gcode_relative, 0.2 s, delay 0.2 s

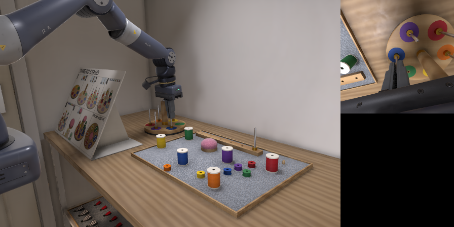R 701 28 74, 9 -1 -100, 13 99 0, 4. Base. Camera -19 -650 333, 70 67 -25, 68 -73 -5

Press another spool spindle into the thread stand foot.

G91 G1 X0.1 Y0.9 Z-3.6 A0.0 B0.0 C0.0 S0.0
